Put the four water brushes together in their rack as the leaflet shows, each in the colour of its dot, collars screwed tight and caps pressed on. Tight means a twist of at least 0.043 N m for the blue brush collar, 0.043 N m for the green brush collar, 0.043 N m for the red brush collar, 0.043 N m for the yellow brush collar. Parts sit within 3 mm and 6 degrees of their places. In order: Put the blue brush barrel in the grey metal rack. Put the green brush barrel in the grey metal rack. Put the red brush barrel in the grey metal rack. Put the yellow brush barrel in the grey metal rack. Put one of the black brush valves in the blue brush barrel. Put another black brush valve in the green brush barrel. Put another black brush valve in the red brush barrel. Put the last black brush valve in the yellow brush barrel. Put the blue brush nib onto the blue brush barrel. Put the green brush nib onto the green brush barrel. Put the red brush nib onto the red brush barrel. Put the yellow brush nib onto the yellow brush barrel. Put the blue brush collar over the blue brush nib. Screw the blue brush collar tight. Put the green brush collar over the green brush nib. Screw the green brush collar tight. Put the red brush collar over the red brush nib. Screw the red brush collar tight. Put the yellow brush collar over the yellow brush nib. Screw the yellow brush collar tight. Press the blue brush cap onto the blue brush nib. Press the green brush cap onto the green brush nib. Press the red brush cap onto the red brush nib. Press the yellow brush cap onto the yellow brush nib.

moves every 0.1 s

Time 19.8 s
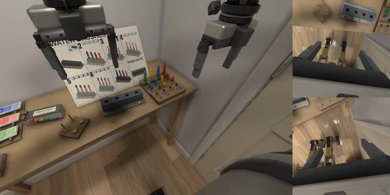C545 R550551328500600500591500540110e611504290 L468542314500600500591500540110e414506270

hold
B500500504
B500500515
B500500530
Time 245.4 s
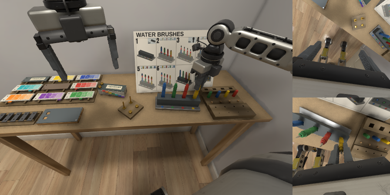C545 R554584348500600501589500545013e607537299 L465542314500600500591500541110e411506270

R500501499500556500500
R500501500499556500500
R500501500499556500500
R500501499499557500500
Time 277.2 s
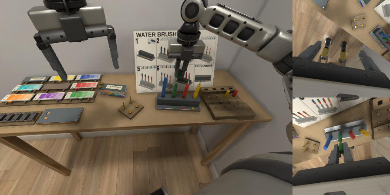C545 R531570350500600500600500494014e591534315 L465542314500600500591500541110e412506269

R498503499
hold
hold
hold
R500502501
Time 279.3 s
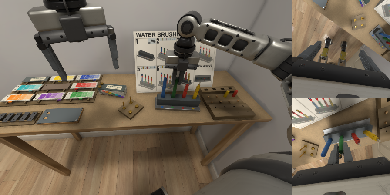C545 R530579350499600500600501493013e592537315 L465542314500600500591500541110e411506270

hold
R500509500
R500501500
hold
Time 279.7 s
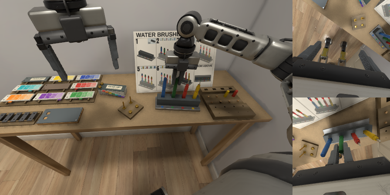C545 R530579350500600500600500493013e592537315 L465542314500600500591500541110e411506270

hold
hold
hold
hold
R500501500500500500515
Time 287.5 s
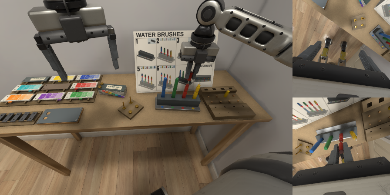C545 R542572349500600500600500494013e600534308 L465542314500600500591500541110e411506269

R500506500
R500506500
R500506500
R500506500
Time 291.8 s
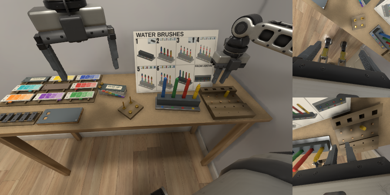C545 R580584356500600500600500502023e613531292 L465542314500600500591500541110e411506269

R544530508500497500500
R541527508
R532520506501498499500
R521513504
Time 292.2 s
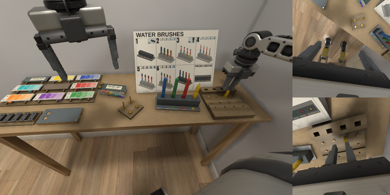C545 R597595359500600500600500506023e614531290 L465542314500600500591500541110e411506269

R511506502
R504502500500500500500
R500500500
hold
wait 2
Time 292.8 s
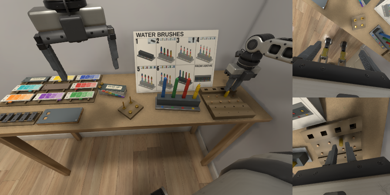C545 R600597360500600500600500506023e614531290 L465542314500600500591500541110e411506269

hold
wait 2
R499505501
R499510500
R500516500
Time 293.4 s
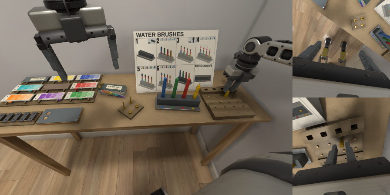C545 R599599360500600500600500506023e614532290 L465542314500600500591500541110e411506269

R500518500
R500516500
R500510500
hold
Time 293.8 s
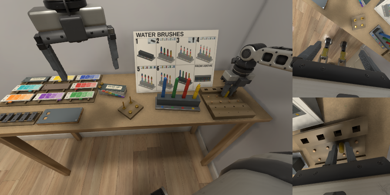C545 R599605360500600500600500506023e613533291 L465542314500600500591500541110e411506269

R500501500
R500500500500500500476
hold
hold
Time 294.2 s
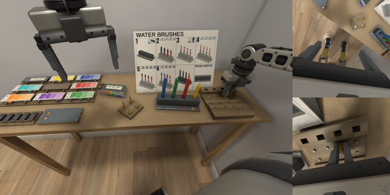C545 R599605360500600500600500506014e613533291 L465542314500600500591500541110e411506269

hold
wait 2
R500496500
R500491500
R500485500
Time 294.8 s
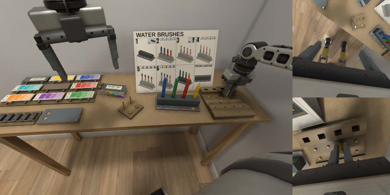C545 R599603360500600500600500506014e613533291 L465542314500600500591500541110e411506269

R499481500
R492478498500501500500
R482474495500502500500
R472469492500503500500
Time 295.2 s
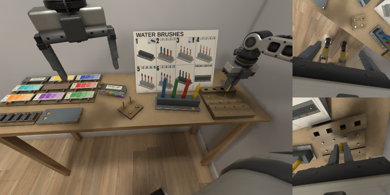C545 R594592358500600501600500504014e614531289 L465542314500600500591500541110e411506269

R463465491500503500500
R459465490499503500500
R457466489499504500500
R455468489499504501500
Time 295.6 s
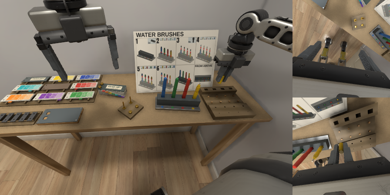C545 R576577354501600500600499499014e613531291 L465542314500600500591500541110e411506269

R454472488500503501500
R454479488500503500500e488502520
R456486489499503500500e487502520
R468496492e489501515
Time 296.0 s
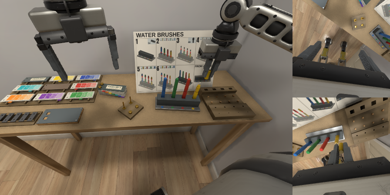C545 R557569349500600500600500495014e608532299 L465542314500600500591500541110e411506269

R481505495500501500500
R492506498500501501500
hold
hold
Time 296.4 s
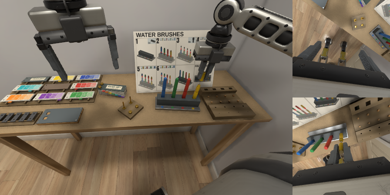C545 R554571348500600500600500493013e606533301 L465542314500600500591500541110e411506269

R500500500
hold
R500502501
R500505501
R500506501
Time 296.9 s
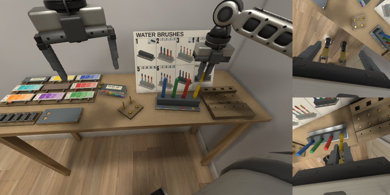C545 R554572348500600500600500494013e606533301 L465542314500600500591500541110e411506269

R500506500
R500506500
R500506500
R500506500
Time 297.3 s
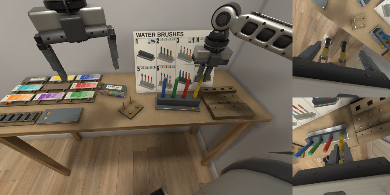C545 R554575349500600500600500494013e607533301 L465542314500600500591500541110e411506269

R500506500
R500505500
R500505500
R500506500
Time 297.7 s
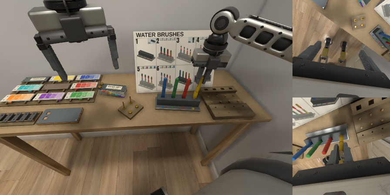C545 R554577348500600500600500494013e607534300 L465542314500600500591500541110e411506269

R500506500
R500506500
R500506500
R500506500
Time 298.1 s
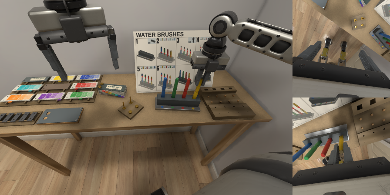C545 R554579349500600500600500494013e607534300 L465542313500600500591500541110e411506269

R500506500
R500509500
hold
hold
R500501501
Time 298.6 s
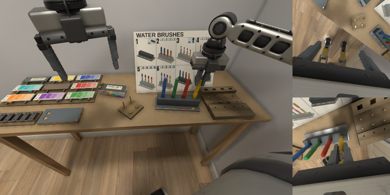C545 R554580349500600500600500493013e607534300 L465542314500600500591500541110e411506270

hold
hold
R500501500
hold
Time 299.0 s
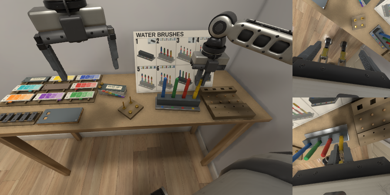C545 R554579349500600500600500494013e607534300 L465542314500600500591500541110e411506270

hold
R500501500500500500515
R500501500500500500511
hold
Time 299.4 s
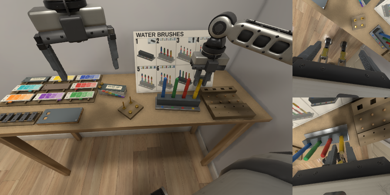C545 R554580349500600500600500494024e607534300 L465542314500600500591500541110e411506269

hold
R500497500
R500491500
R500484500
R500477500
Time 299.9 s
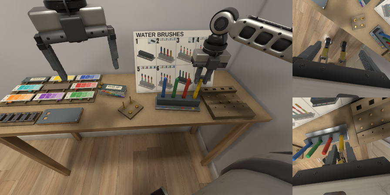C545 R554576349500600500600500494024e607534301 L465542314500600500591500541110e411506269

R500474496
R499474489
R499472480500500500540
R498469471500500500540
